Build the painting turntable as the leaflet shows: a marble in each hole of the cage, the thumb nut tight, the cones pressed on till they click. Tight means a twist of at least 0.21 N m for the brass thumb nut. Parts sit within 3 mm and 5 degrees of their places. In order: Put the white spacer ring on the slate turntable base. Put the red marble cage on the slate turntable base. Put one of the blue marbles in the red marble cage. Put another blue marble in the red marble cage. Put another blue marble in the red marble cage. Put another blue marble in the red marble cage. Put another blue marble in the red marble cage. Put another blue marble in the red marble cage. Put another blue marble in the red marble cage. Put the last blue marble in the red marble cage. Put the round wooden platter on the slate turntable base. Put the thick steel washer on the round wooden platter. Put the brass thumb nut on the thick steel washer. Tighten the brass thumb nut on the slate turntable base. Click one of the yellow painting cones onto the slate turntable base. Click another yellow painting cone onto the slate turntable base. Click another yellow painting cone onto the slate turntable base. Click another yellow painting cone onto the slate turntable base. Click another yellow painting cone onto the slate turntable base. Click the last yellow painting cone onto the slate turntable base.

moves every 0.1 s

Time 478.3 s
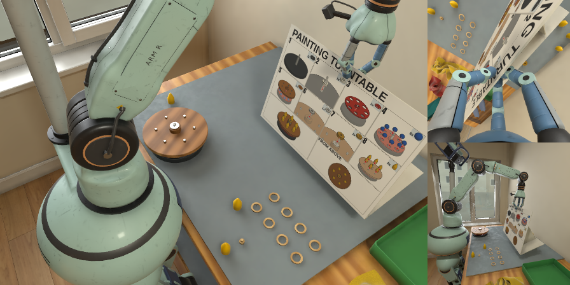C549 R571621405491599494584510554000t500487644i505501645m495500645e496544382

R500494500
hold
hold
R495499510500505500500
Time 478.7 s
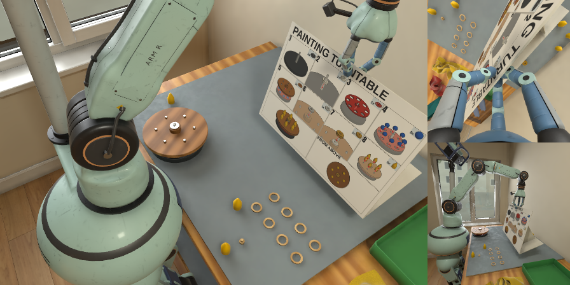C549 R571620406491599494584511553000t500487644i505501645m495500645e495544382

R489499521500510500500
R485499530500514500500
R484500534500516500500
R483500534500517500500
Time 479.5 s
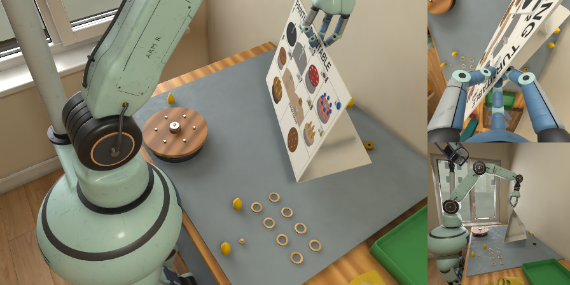C549 R559621433490599498599510511000t500487644i505501645m495500645e491544391

R484500535501517501500
R484501535501517500500
R483499535500517500500
R482499535500517500500
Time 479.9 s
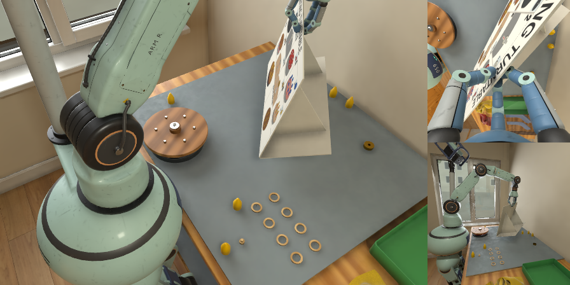C549 R551621451490599501598510482000t500487644i505501645m495500645e489545397

R482499535501517500500
R483499534501516500500
R482499534500517500500
R483499535500517500500
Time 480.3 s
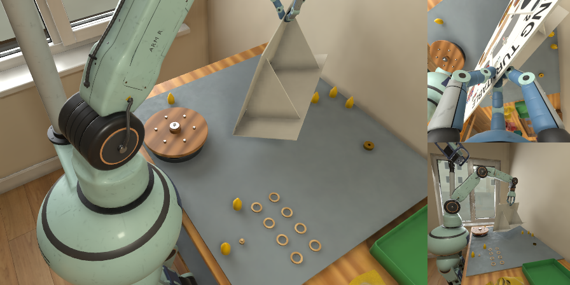C549 R544621466491599504590510458000t500487644i505501645m495500645e487547403

R483499535501517500500
R484499535501517500500
R484498534500517500500
R483499535500517500500
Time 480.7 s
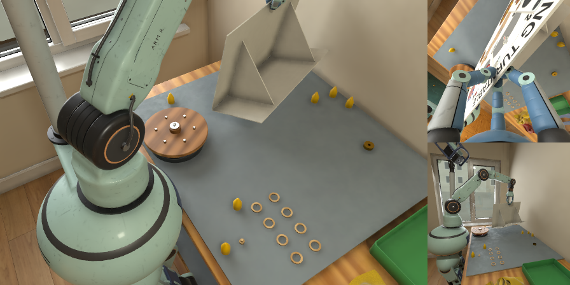C549 R537621481492600506577510436000t500487644i505501645m495500645e486551411

R482500535501517500500
R483500533501516500500
R484501530500515500500
R489508522500511500500
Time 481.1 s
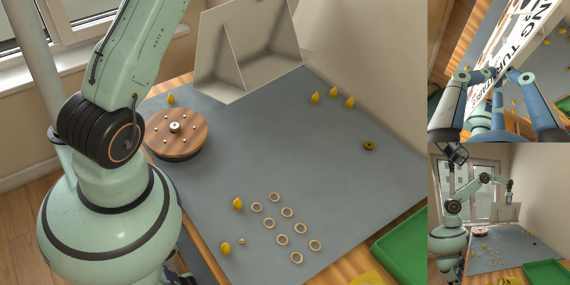C549 R531621494494600508562510422000t500487644i505501645m495500645e484556419

R493516514501507500500
R497521506
R499524501
R500524500500500500500
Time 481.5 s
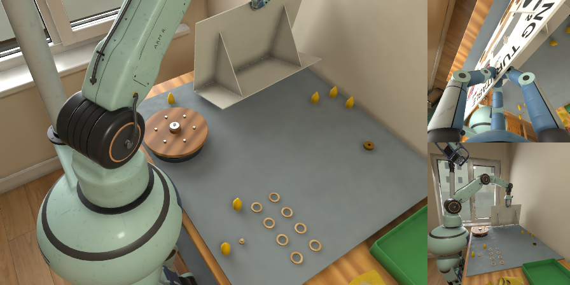C549 R529632498494599508556510418000t500487644i505501645m495500645e484559421

R500522500
R499513500
hold
hold
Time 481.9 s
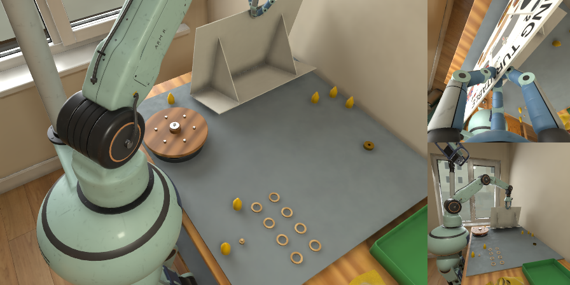C549 R529637498494599508556510418000t500487644i505501645m495500645e484560422

hold
R506502491t500518490i475488480m526487479
R512505482t500514493i479490485m522490484
R515506479t500511494i483492488m519492487
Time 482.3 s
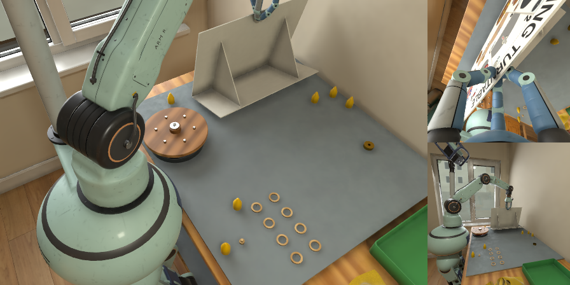C549 R532638493494599509556510418000t500487645i505501645m495500645e485558420

R515506479t500510495i485493490m516493489
R512507482t500508496i487494492m515494491
R511507485t500507497i488495493m513495492
R510507486t500506497i489495493m512495493
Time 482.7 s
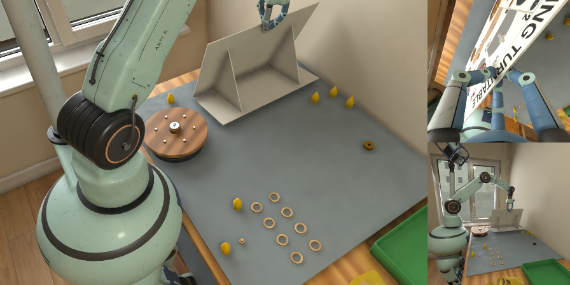C549 R537641485494599509556510418000t500487645i505502646m495501646e487556416

R509507487i490495493
R508507487t500505498i490496494m511495494
R508508488i491496494
R505505493
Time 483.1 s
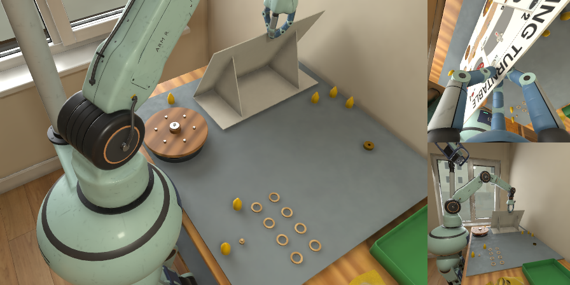C549 R541644480494599509556510418001t500487645i506503646m495502646e489555413

Rm511495494
Rt500504498i491495495m510495494
hold
R500501500i491496495
R500501500500499500500t500497500i500500498m501500498
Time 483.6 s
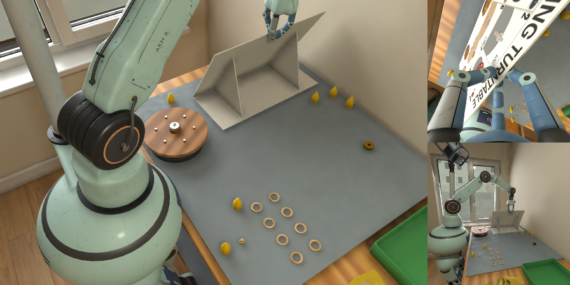C549 R541644480494599509556510418002t500486645i506503646m495502646e489555413

R500500500500498500500t500485502i515509501m485510501
Rt500478502i525515501m479513500
R501500500t500480501i525515501m474515501
Rt500489500i520511499
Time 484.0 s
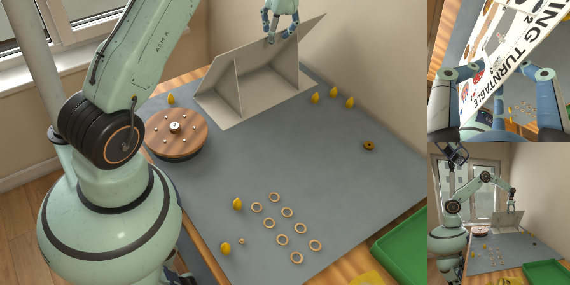C549 R541644480494599509558510419052t500464647i529517647m473516647e489555413

R501499499i508504500m490505500
R503492495500501500500i501501500
R506485491500502500500i498499500
R507482489
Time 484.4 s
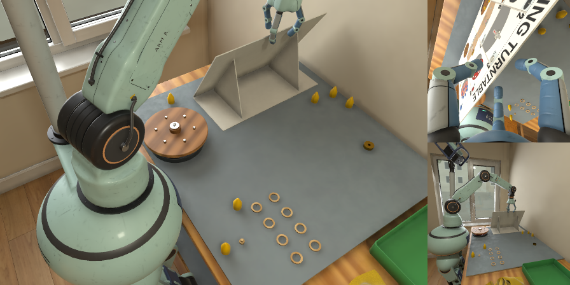C549 R543640477494599509556510418061t500462647i533519647m467519647e489554411

R507483490
R504490494
hold
hold
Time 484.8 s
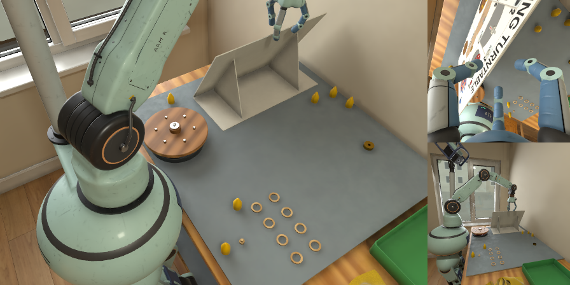C549 R544637475494599509556510418060t500462647i533519646m467519647e489552409

R500490500
R500482500
R500487500
R499496500
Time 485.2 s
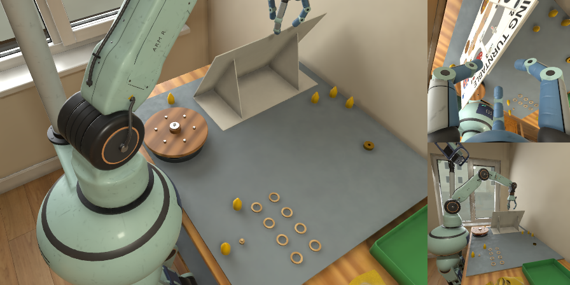C549 R544632475494599509556510418060t500462647i533519646m467519647e488551408

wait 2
Rm500501500
Rt500494502i505503502m495504502
Rt500479504i518510504m483511504
Rt500465501i527515502m470517501
